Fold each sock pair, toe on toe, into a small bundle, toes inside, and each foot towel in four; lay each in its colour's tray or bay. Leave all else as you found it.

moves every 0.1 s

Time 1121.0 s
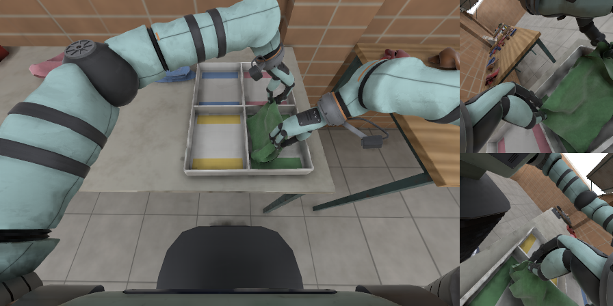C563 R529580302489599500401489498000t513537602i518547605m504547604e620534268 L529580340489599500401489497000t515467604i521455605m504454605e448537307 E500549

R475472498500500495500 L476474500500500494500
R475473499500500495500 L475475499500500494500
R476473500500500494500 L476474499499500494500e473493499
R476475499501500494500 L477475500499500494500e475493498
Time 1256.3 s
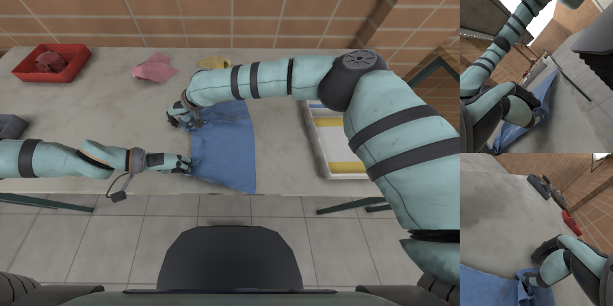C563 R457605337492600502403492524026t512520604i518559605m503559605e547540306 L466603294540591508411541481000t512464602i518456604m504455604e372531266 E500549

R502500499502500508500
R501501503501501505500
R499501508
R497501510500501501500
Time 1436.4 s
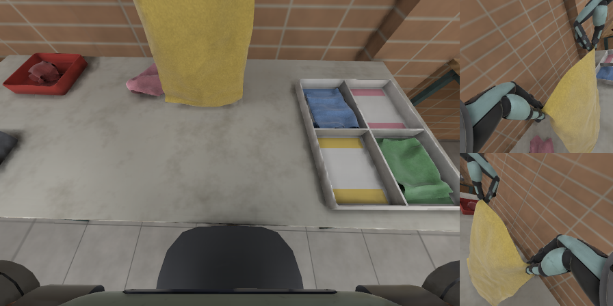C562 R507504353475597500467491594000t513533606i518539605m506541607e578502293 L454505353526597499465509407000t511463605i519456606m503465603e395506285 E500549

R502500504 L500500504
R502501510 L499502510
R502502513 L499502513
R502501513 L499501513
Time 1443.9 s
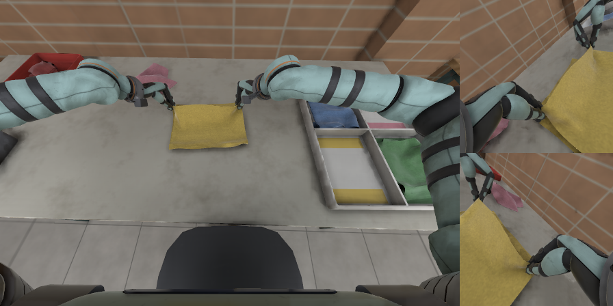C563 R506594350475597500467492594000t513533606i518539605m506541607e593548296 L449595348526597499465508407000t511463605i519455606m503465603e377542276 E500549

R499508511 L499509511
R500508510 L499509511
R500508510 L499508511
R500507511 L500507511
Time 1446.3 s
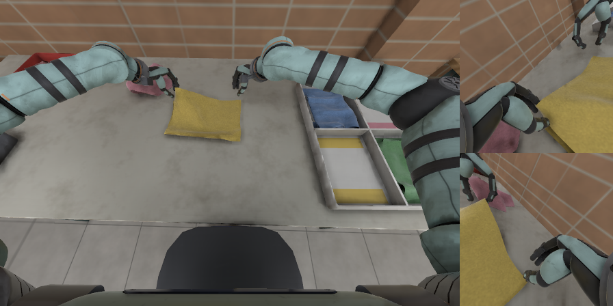C563 R505593367474597500467491594020t513523604i518556606m503556605e584547300 L448595367526597499465509407020t513477605i518444605m503445605e385546286 E500549

hold
hold
R504495492501493498500t500498500i500502500m500501500 L501494498501507501500t500501500i500499500m500499500
R508491484501487497500t500497500i500503500m500503500 L501490499501514503500t500503500i500498500m500497500
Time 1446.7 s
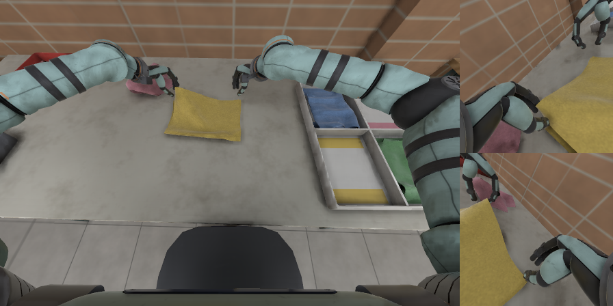C563 R506593367475597500466491594019t513523604i518555605m503556605e585546300 L448594367525597499464509407020t513477605i518444605m503445605e386545286 E500549

R508489481501485497500t500495500i500505500m500504500 L502488499501516504500t500505500i500496500m500495500
R507490481501484496500t500497500i500502500m500503500 L502488499502515504500t500502500i500498500m500497500
R507490482501484496500t500495500i500505500m500505500 L501489499502515504500t500505500i500495500m500495500
R508490482501484496500t500498500i500502500m500503500 L500490499501515504500t500502500i500498500m500498500
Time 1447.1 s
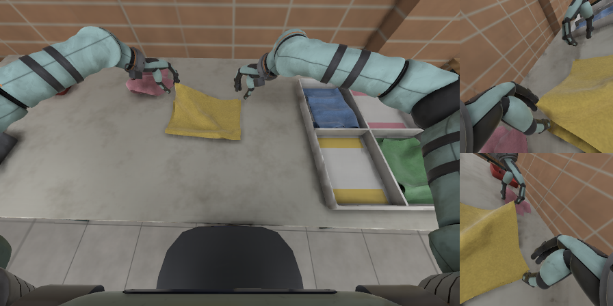C563 R509589358482598497442492581029t513519604i518560605m503560605e591544297 L448589367518598496440508421028t513481605i518440606m503440605e388546288 E500549

R508490482500484496500t500495500i500505500m500505500 L501490499501515504500t500506500i500494500m500494500
R507490482500484497500t500498500i500502500m500502500 L501489499501516504500t500502500i500499500m500498500
R506490482501484497500t500494500i500505500m500505500 L502490500501516504500t500506500i500494500m500494500
R505490483501486496500i500504500 L502490500501514503500
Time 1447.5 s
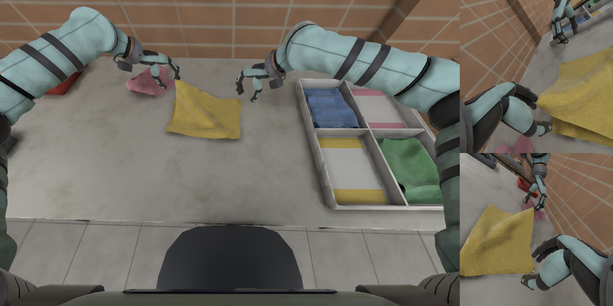C563 R512585350488599495424495565037t512515604i518564605m503565605e595542295 L448585367511599494422505438037t513485605i518436606m503436605e392546291 E500549

R503493489500491498500 L501493499500508502500
R501497495
hold
hold
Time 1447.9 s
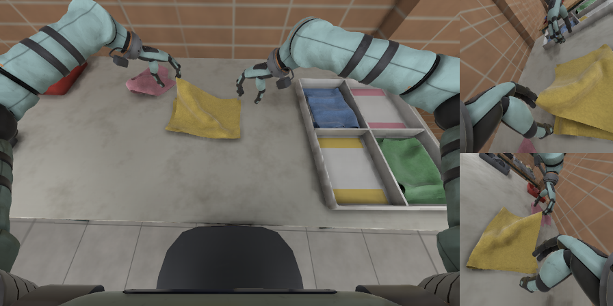C563 R513583348491599494419496558043t512511604i518567605m503567605e596541294 L448584367509599493418503444044t513489605i518432606m503432605e394545293 E500549

L497505496501494502500t500502500i500498500m500498500e495497496
L495511492502487504500
L494512492503485504500t500507500i500493500m500493500
L493512493502485504500t500502500i500498500m500498500
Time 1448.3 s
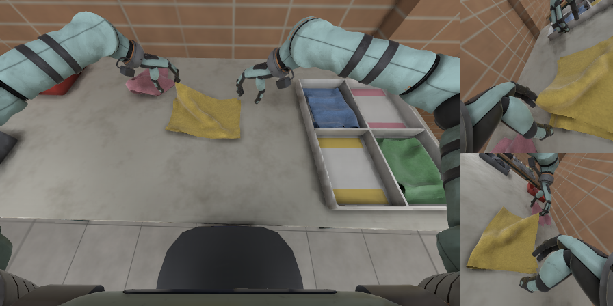C563 R513583348491599494419496558044t512511604i518567605m503568605e596541294 L446588365506600496425502433047t512490605i518430606m503431605e389543289 E500549

L492512492502485504500t500507500i500494500m500494500
L492512492502485504500t500503500i500498500m500497500
L495510493501487502500t500509500i500492500m500492500
L498508495501488501500t500503500i500497500m500497500
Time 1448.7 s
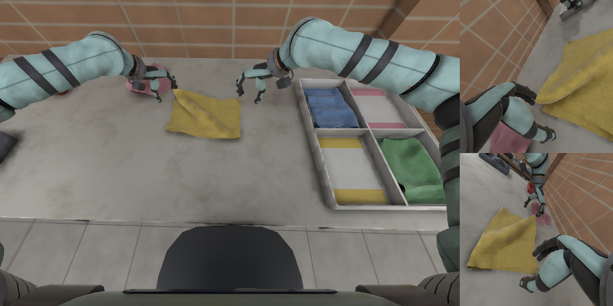C563 R513583348491599494419496558044t512511604i518567605m503568605e596541294 L443594363501600500444500417061t512497605i518424606m503424605e385542285 E500549

L499507496500489501500t500507500i499493500m500493500
L499508496500489500500t500504500i499497500m500496500
L499508496500489500500t500508499i500493499m500492500
L498508496500489500500t500503500i500497500m500496500
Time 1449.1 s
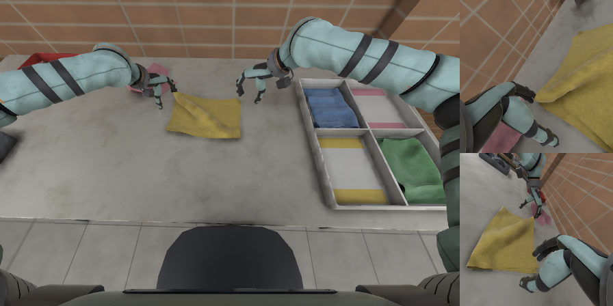C563 R513584348491599494419496558044t512511604i518567605m503568605e596541294 L442599361500600500460500409075t512505605i518417606m503417605e384543285 E500549

L498508497500489500500t501506499i500494499m500493500
L498507498500490500500
L499503498500494500500
hold
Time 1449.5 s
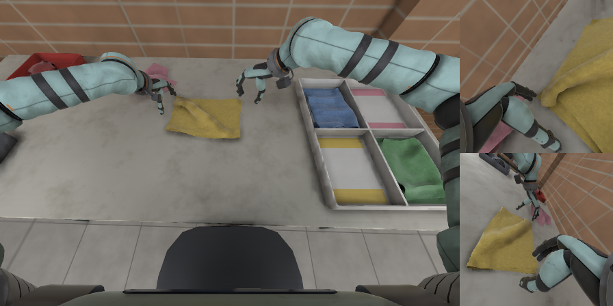C563 R513584348491599494419496558044t512511604i518567605m503568605e596541294 L441602361501600500473500404081t513510603i518412605m503411605e384544285 E500549

hold
L500491498502505500500t500496501i500502501m500503500
L498483496503509500500t500493502m500501500
L496480495503511499500t500487503i500506502m500503501
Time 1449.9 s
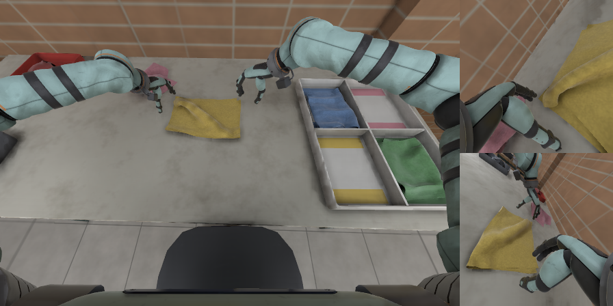C563 R513584348491599494419496558044t512511604i518567605m503568605e596541294 L441599360501600502466502406081t513507604i518414605m503412605e383542283 E500549

L497481495503512498500t499493500i500504500m500504500
L498488493503513498500m500509500
L498495489504515497500i500503499m500510499
L499498488504516496500t500498500i500503500m500504500
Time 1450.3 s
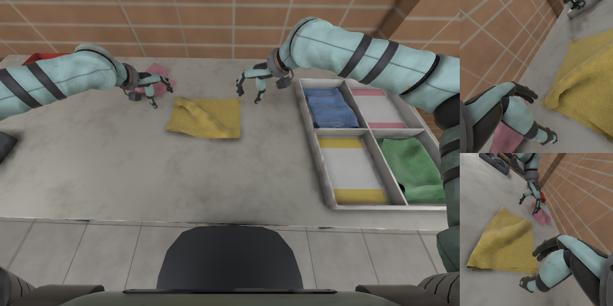C563 R513584348491599494419496558044t512511604i518567605m503568605e596541295 L439594357505600507448509415068t512500604i518419605m503420605e379541278 E500549

L500498489504516496500t500495500i500504500m500505500
L501498489504515496500i500504500m500505500
L501498489504515496500t500496500i500504500
L501497489504516496500t500496500i500504500m500505500
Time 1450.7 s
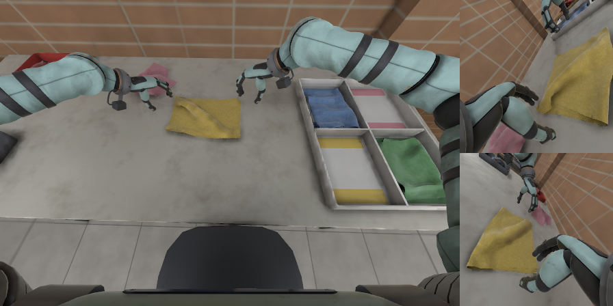C563 R513583348491599494419496558044t512511604i518567605m503568605e596541295 L440594354512599511432516428059t512496605i517423605m503425605e375543274 E500549

L500497489504516496500t500495500i500504500m500505500
L500497489504516496500i500504500m500505500
L500499489504516496500t500496500i500504500m500505500
L501504490503515496500t500496500i500504500m500504500e502514501
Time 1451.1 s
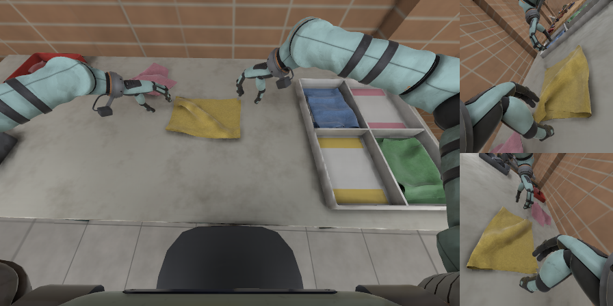C563 R513583348491599494419496558044t512511604i518567605m503568605e596541295 L440593349522597513417526451048t512491605i517429606m503431605e374548271 E500549

L503508492502514495500t500496500i500504500m500504500
L504509492501514495500t500496500i500505500
L503510492501514495500t500496500i500505500m500504500
L503510492502514494500i500505500
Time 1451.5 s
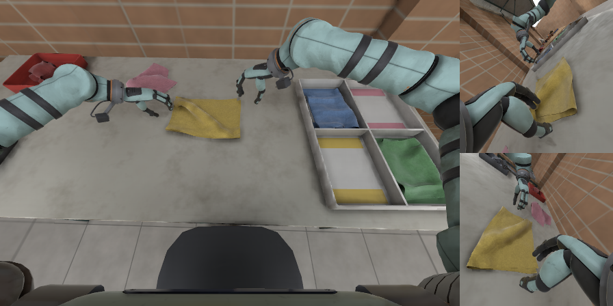C562 R513584348491599494419496558044t512511604i518567605m503568605e596542295 L441598346532594509410533471039t512486605i517434606m503436605e375555271 E500549

L504509492502514494500t500496500
L505510492502514495500t500499500m500502500e512525507
L505510493502513495500t500497500i500503500e514526507
L503505496501508497500t501490498i500508498m500504499e510516506
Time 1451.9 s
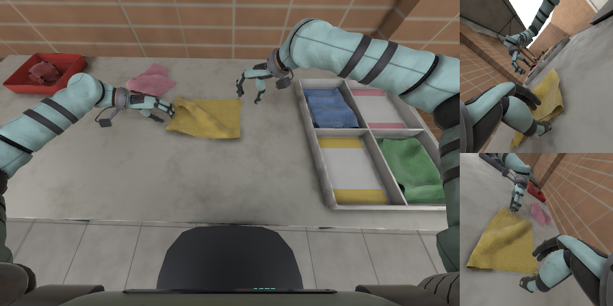C562 R513584348491599494419496558044t512511604i518567605m503568605e596541295 L443602343541591505410541489033t513484605i517437606m503438605e379565273 E500549

L502500498t500497500i500502500m500501500
Lt500501500i500499500
hold
L500499498m500499500
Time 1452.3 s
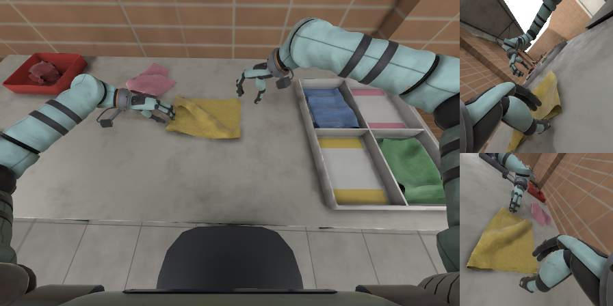C563 R513584348491599494419496558044t512511604i518567605m503568605e596541295 L443603342543590503410543493029t513481604i517440605m503440605e380566273 E500549

L501500495
L501500492e500506496
L501500489e499508494
L501500488e498506494
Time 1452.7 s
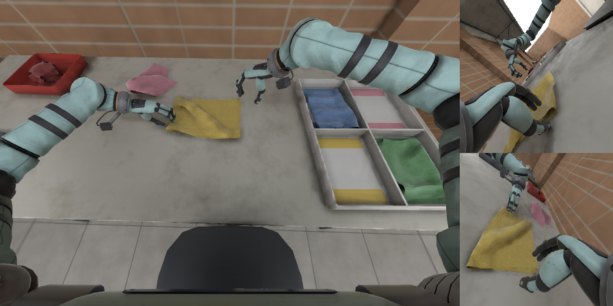C562 R513584348491599494419496558044t512511604i518567605m503568605e596541295 L443604339543590504410543493030t513482604i517439605m503439605e379568271 E500549

L503499492e500504498
L506498497
L508498499
L509498499
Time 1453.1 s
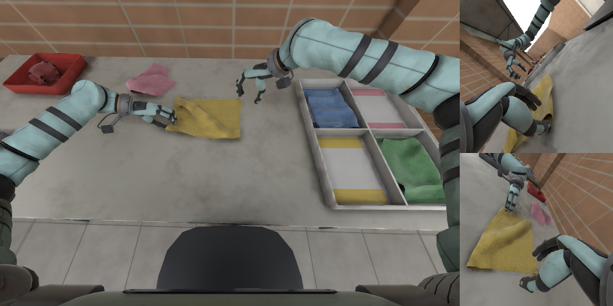C562 R513584348491599494419496558044t512511604i518567605m503568605e596541295 L445604338543590503410543493030t513482604i517439605m503439605e379569270 E500549

L509499499
L509498499
L508497501
L506496504
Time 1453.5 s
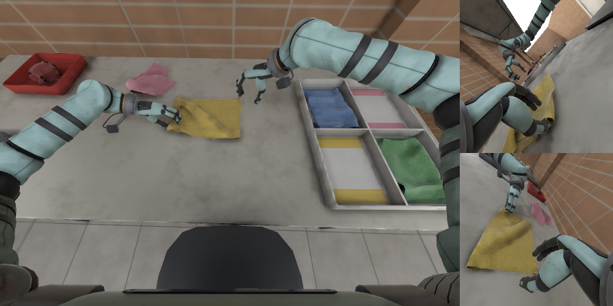C562 R513584348491599494419496558044t512511604i518567605m503568605e596541295 L449604338543590503410543493030t513482604i517439605m503439605e380569271 E500549

L504496505
L504496504
L504495504
L503495504
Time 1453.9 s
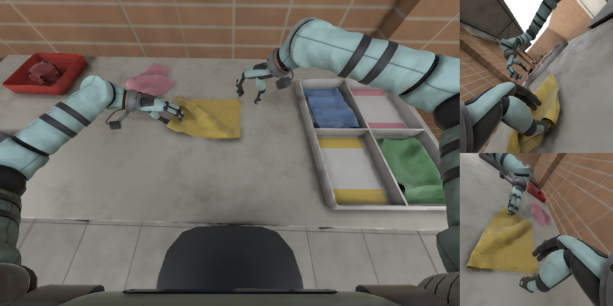C563 R513584348491599494419496558044t512511604i518567605m503568605e596541295 L451602340543590503410543493030t513482604i517439605m503439605e381569274 E500549

L502496504
L502497505
L501497503
hold
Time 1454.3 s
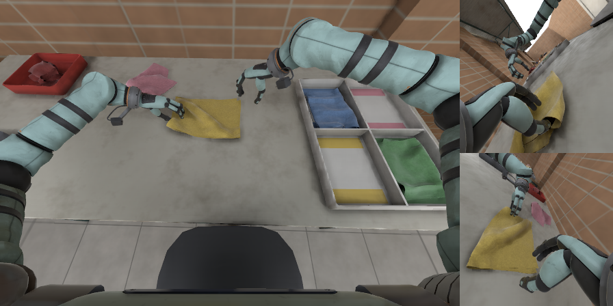C563 R513584348491599494419496558044t512511604i518567605m503568605e596541295 L451602343543590503410543493030t513482604i517439605m503439605e383569275 E500549

hold
hold
L500500499t500495500i500505500m500505500
L499502500t500492500i500507500m500508500
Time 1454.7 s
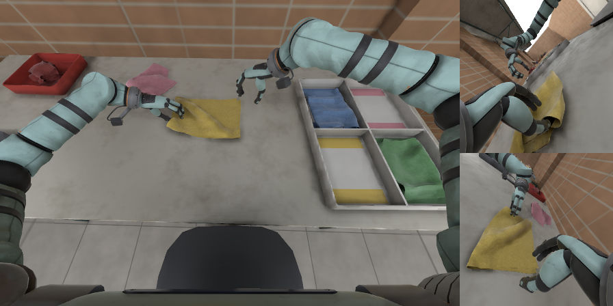C562 R513584348491599494419496558044t512511604i518567605m503568605e596541295 L451602343543590503410543493026t513480604i517441605m503441605e383569275 E500549

L498501500t500496500i500504500m500503500
L498500499t500495499i500503499m500501499
L498500498t500499500i500502500m500502500
L498501498t500497500i500504500m500504500
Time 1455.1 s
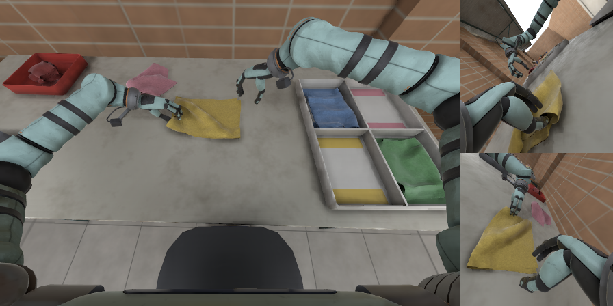C562 R513584348491599494419496558044t512511604i518567605m503568605e596541295 L450603343543590503410543493017t513475604i517446605m503445605e383570275 E500549

hold
Lt500497500i500504500m500505500
L500498499t500497500i500504500m500505500
Lt500497500i500504500m500505500
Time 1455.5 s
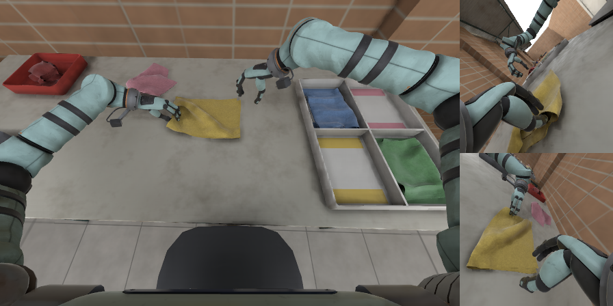C563 R513584348491599494419496558044t512511604i518567605m503568605e596541295 L450603343543590503410543493010t513472604i517450605m503450605e383570275 E500549

Lt500497500i500505500m500505500
Lt500496500i500505500m500505500
Li500505500m500505500
Lt500496500i500505500m500505500
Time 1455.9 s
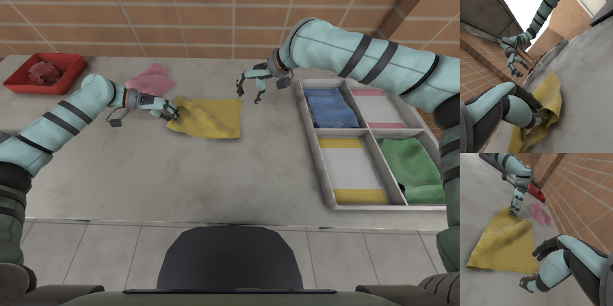C562 R513584348491599494419496558044t512511604i518567605m503568605e596541295 L450603343543590503410543493000t513468604i517456606m503457605e383570275 E500549

Lt500496500i500505499m500505500
Lt500495500i500506498m500505500
Lt500494500
L499498496t500496499i500503499m500502499
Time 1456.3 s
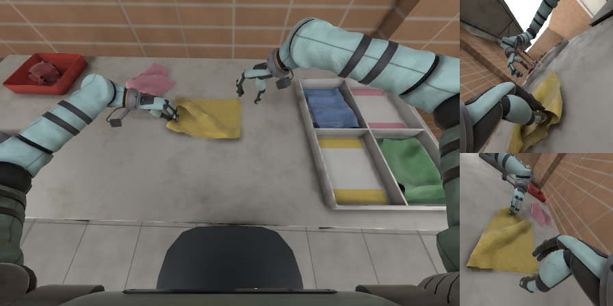C563 R513584348491599494419496558044t512511604i518567605m503568605e596541295 L450603342543590503410543493000t513468606i518457606m503460606e383570275 E500549

L498497492t500490497i499506498m501504498
L497496489t501486495i499509497m501506497
L496497489t501485494i499510496
L497498490
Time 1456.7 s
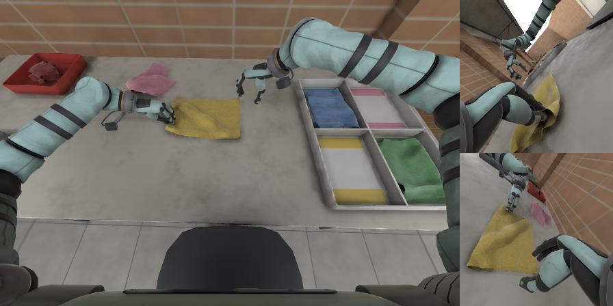C562 R513584348491599494419496558044t512511604i518567605m503568605e596541295 L448603339542590504410543493000t513467605i519458605m503462606e380569272 E500549

L498499491t501485495
L499499491
L499500490
L500499489
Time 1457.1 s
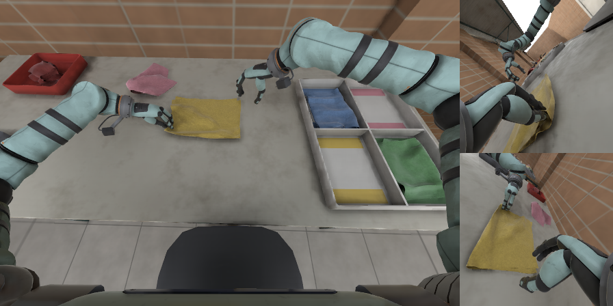C562 R513584348491599494419496558044t512511604i518567605m503568605e596541295 L447603335542590504410543493000t514467605i519458606m503463605e378569268 E500549

L501499490i497510496
L501499493
hold
hold
L500499499
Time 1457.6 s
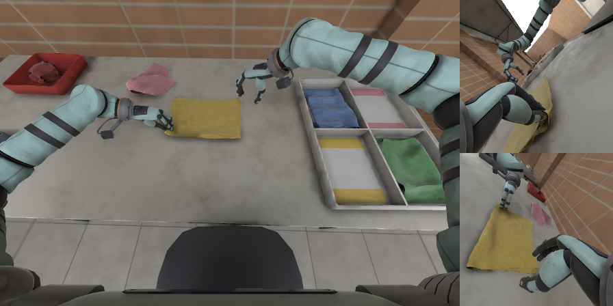C562 R513584348491599494419496558044t512511604i518567605m503568605e596542295 L447603332543590503410543493000t513467605i517458605m503463605e376569266 E500549

hold
L502498499t501488496i500508497m500501499
L505499500t501492497i500504498m500499499
L507499501t500500499i500496500m500491501
L507499501t500503499i499493500
